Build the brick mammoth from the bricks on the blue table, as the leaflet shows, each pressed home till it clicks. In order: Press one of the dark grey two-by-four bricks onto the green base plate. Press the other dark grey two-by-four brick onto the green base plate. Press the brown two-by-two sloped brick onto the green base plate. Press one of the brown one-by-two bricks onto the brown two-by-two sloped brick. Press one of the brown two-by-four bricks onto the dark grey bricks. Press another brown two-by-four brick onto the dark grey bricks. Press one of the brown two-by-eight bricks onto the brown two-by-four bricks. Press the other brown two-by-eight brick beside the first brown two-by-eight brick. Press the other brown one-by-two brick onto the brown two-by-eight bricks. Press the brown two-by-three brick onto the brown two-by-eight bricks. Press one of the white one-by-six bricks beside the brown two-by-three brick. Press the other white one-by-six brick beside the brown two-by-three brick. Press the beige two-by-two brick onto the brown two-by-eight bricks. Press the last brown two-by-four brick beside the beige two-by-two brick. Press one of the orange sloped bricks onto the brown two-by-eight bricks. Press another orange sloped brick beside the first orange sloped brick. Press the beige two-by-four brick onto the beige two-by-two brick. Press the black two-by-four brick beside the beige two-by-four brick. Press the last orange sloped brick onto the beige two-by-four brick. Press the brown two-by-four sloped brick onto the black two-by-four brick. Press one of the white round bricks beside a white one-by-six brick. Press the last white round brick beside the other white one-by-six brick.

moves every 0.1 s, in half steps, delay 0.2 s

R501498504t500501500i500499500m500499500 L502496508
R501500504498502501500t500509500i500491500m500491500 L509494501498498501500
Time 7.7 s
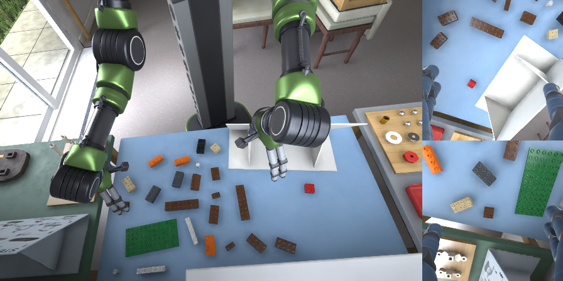C559 R409667309500600500538500407126t500425646i512574647m488574647e434590375 L522639320500600500462500593126t500575645i512426647m488426647e538556386

R499502504496506501500t500512500i500488500m500488500 L521490493496492499500
R498506507492512502500t500511500i500489500m500489500 L538484482491486499500
R494510508487518504500t500510499i500490499m500490499 L555478470489480497500
R493514511482524504500t500511500i500489500m500489500 L575472464487474498500
R491516511480530504500t500511500i500489500m500489500 L592470460485466499500
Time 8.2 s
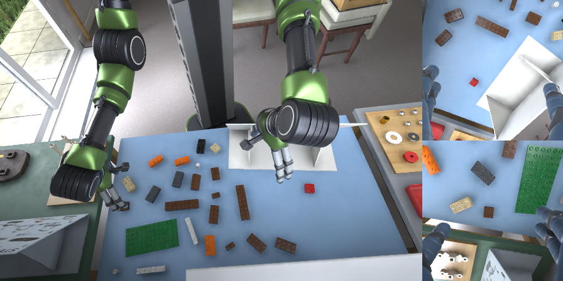C559 R409668309499600498534498406107t500437646i512561647m488561647e434591376 L525638318501600498458502591126t500575645i512426647m488426647e539556386

R490516514480532504500t500512500i500488500m500488500 L606470462482462497500
R490514514480534504500t500511500i500489500m500489500 L615468466482462497500
R491512518480534504500t500511500i500489500m500489500 L619468471482462497500
R492510519480536504500t500501500i500499500m500499500 L621470476482460497500
R492510519480536502500t500508499i500493499m500493499 L621474485484460497500
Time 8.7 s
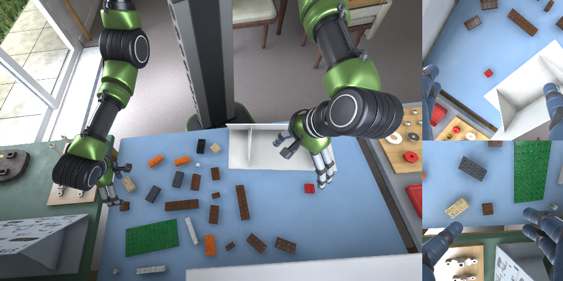C559 R407671311495599486515487402073t500454646i512544647m488544647e434595383 L544633309504599488439512578126t500575645i512426647m488426647e549559387

R492508519482536502500t500504500i500496500m500496500 L623476490486460496500
R492506521484538501500t500505500i500495500m500495500 L625474496487460498500
R493506525484538501500t500508499i500494500m500494500 L624472500487460498500
R495506529484540501500t500518496i500486498m500486498 L628472507487460498500
R493504530484540501500t500506499i500495499m500495499 L631474517489458497500
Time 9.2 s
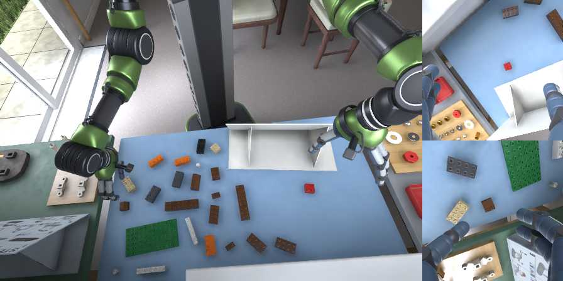C559 R405673314488596476491475404059t500462646i512537647m488537647e434599392 L568628305510597480421520557126t500575645i512426647m488426647e560564391

R494502533485540500500t500495501i500503500m500503500 L628478526489458497500
R496502535487538500500i500507501m500507501 L620482533489460499500
R496502535487538498500 L619488544489460499500
R499502536489540497500 L624488553490460501500
R499500538489540497500 L624490561492458501500
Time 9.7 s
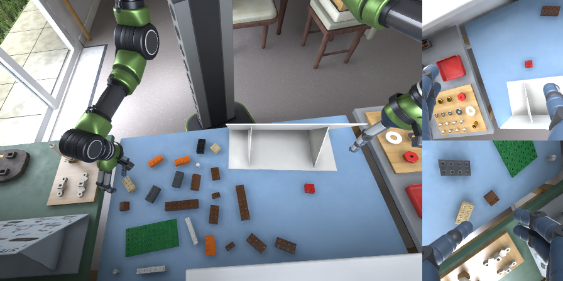C559 R404674319481594471468466412051t500466645i512534646m488534646e436603401 L591624308517596477409524534126t500575645i512426647m488426647e571569398

R501498537491540497500t500499500 L620490567492458501500
R503496541491540497500 L613494573494456500500
R503492541490540495500 L607498579494456502500
R503492543492540494500 L600502584494458502500
R505492542492540494500 L594504590495458504500
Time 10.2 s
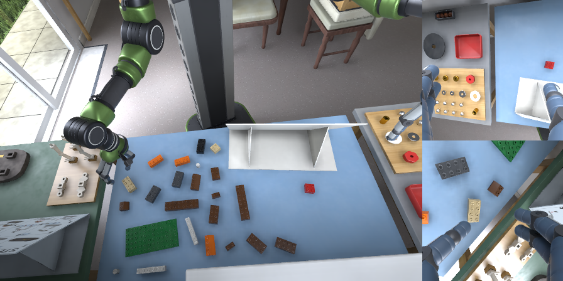C559 R403674326474592470443461428055t500463645i512535646m488535646e438605410 L617622320524594477403525503126t500575645i512426647m488426647e580576407

R508492544494540494500 L587508596495458504500
R510490545493540492500 L581510602495458504500
R512490544495540491500 L572512607497458505500
R514488544495538491500 L565512612497460505500
R514488544495538491500 L558512618498460507500
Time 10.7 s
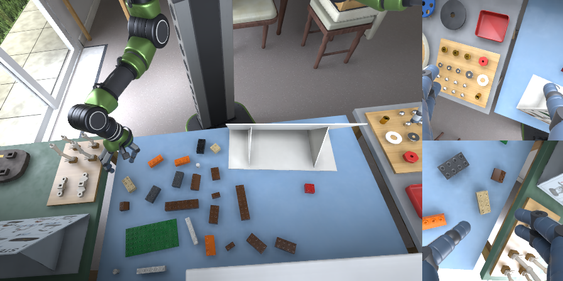C559 R404673334471592473426460446055t500463645i512535646m488535646e441607419 L633623336527594481405522477126t500575645i512426647m488426647e585584420

R517488547496540489500 L551514622498460507500
R517488547496540489500 L541516623498460507500
R519488546498538488500 L531520618498462507500
R519486546498538488500 L522524617499462509500
R523482547500538485500 L515526619499462511500
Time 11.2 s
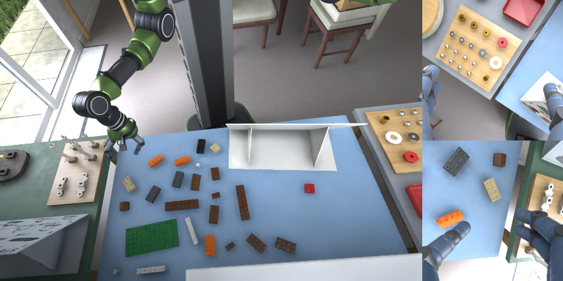C559 R408670343470593479411465472055t500463645i512535646m488535646e445607427 L646626361527595487415517449126t500575645i512426647m488426647e585592434

R526482550500540485500 L508528625501462510500
R528480550500540485500 L499526628501462510500
R533482550501540483500 L489524630500462513500
R535480550501538483500 L478522629500462513500
R537480549503538482500 L468522624500462515500
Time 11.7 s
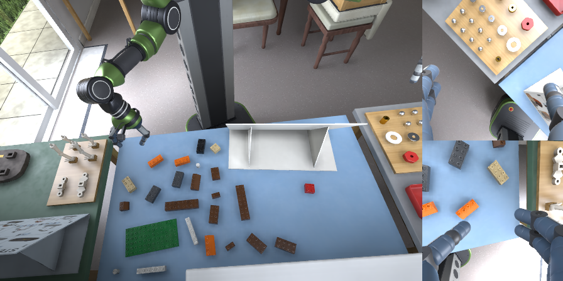C559 R413667353474596486404474497055t500463645i512535646m488535646e449607436 L648632385523597493430511429126t500575645i512426647m488426647e579599447

R534478548503536482500 L456520619500462515500
R535476545503534482500 L446518614500462515500
R535472545504534480500 L439518612501462516500
R537470545504536480500 L434518609501462516500
R539468544505536477500 L429516607502462518500
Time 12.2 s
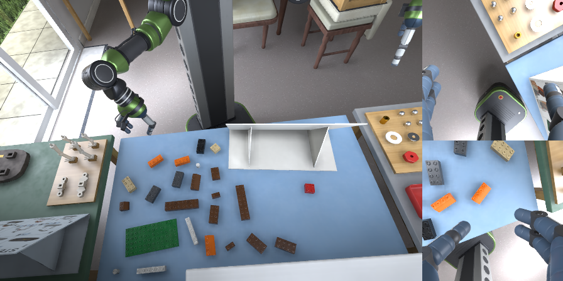C559 R420663362483598493403485521055t500463645i512535646m488535646e454605444 L641636409515599497450505413126t500575645i512426647m488426647e568604460

R540468540504532480500 L428514596502466518500
R537472537504528480500 L430512583501470516500
R531478532503522484500 L440508563502476512500
R522482524503516489500 L453504544501482510500
R515488514502510493500 L471502526
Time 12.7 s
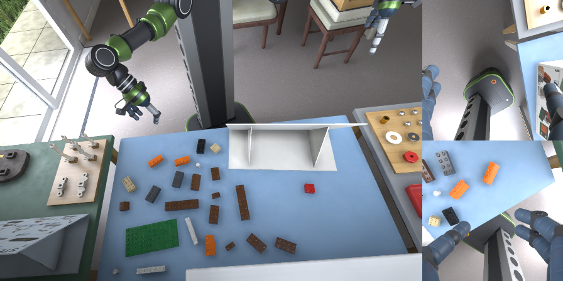C559 R428657370496600498409497542056t500463645i512535646m488535646e460603451 L627639428503600499472500404126t500575645i512426647m488426647e552607468

hold
L494500506
hold
R499500503
hold
hold
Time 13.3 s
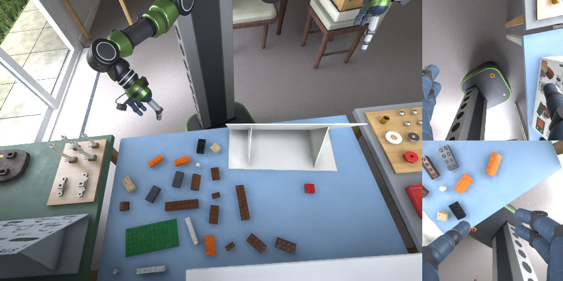C559 R431655373500600499412500547056t500463645i512535646m488535646e462602454 L622640433500600500477500403126t500575645i512426647m488426647e546607470

hold
hold
L497498503
R497500503
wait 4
B503497505
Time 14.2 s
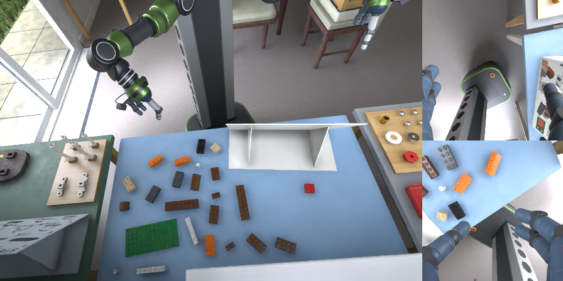C559 R431655373500600499412500547056t500463645i512535646m488535646e462602454 L622640433500600500477500403126t500575645i512426647m488426647e545607470

B512489517
B524478533
B534469546
B540465554
B541464555
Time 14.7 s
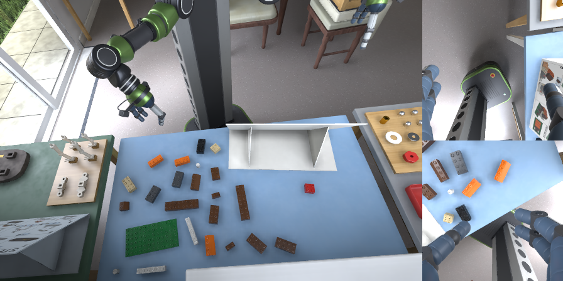C559 R434655366500600499409500542056t500463645i512535646m488535646e460602446 L622640435500600499482499402126t500575645i512426647m488426647e543607466

B537467550
R505496507 B529474540
B518485526
hold
hold
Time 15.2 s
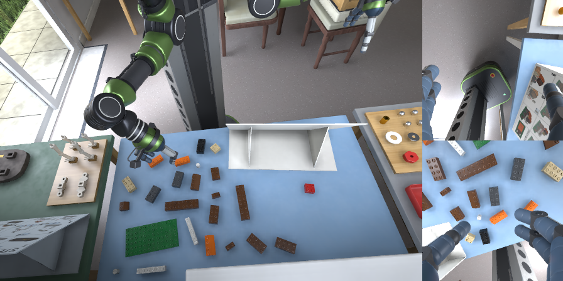C559 R446656326500600500403500524056t500463645i512535646m488535646e457602415 L617639431500600501502501400126t500575645i512426647m488426647e534607451

hold
hold
hold
hold
hold
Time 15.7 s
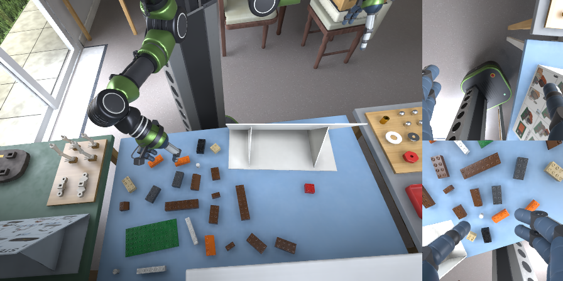C559 R448655329500600499403500523056t500463645i512535646m488535646e458602413 L617640435500600499503499400126t500575645i512426647m488426647e534607450

hold
hold
hold
hold
hold
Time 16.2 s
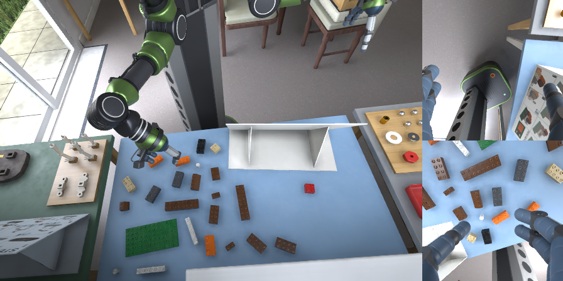C559 R448655327500600500403500523056t500463645i512535646m488535646e457602413 L617640433500600500503500400126t500575645i512426647m488426647e534607450

hold
R498502500 L498502500
R498512500e500512500 L498512500e500512500
R498530502e500530500 L498530502e500530500
R498548502e500546500 L498548502e500546500
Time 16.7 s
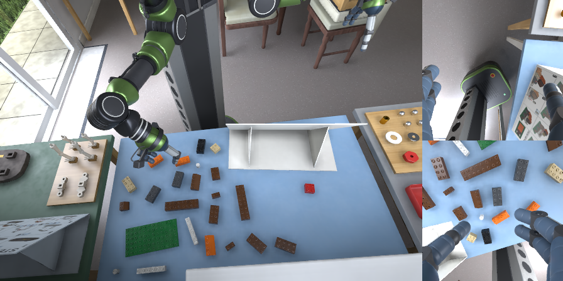C559 R448655327500600500403500523056t500463645i512535646m488535646e457602413 L617640433500600500503500400126t500575645i512426647m488426647e534607450

R498562500e500554500 L498560502e498554500
R500566500e500556500 L498564500e498556500
R500560500e500556500 L498560500e500556500
R500546500e500556500 L498546500e504556500
R498526502
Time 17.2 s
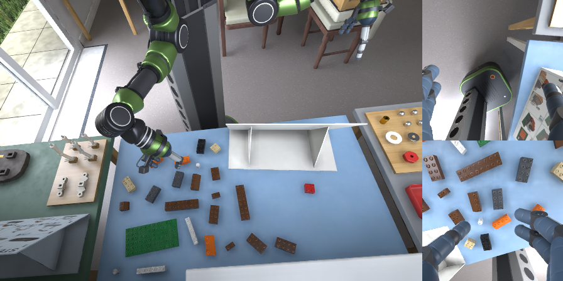C559 R448664327500600499403500523056t500463645i512535646m488535646e457610413 L617649434500600500503500400126t500575645i512426647m488426647e534615450

R498512502
hold
hold
hold
hold
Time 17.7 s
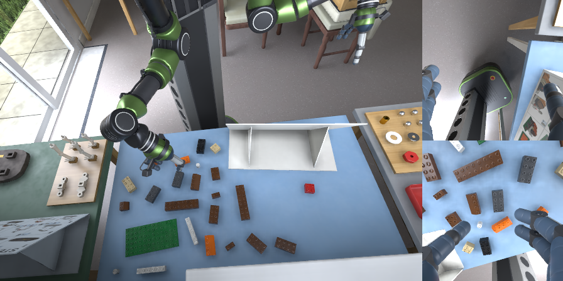C559 R448670327500600499403500523056t500463645i512535646m488535646e457617413 L617654433500600500503500400126t500575645i512426647m488426647e534622450

R498510502
R496524506
R493540510
R491554515
R493568516
R495580518
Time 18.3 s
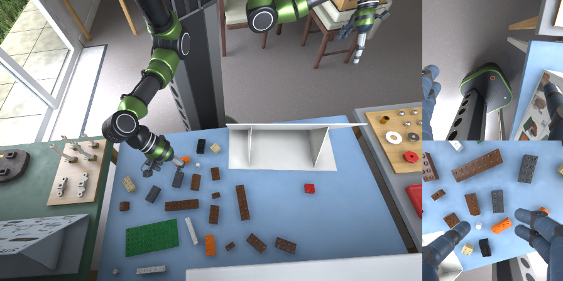C559 R447673328500600499403500523056t500463645i512535646m488535646e458617414 L617654433500600500503500400126t500575645i512426647m488426647e534622450

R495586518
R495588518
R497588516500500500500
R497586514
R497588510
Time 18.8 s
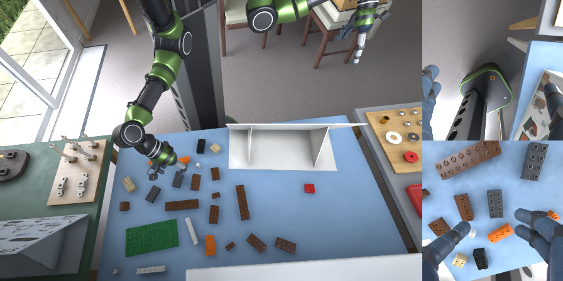C559 R446688331500600500403500523056t500463645i512535646m488535646e459616414 L617654433500600500503500400126t500575645i512426647m488426647e534622450

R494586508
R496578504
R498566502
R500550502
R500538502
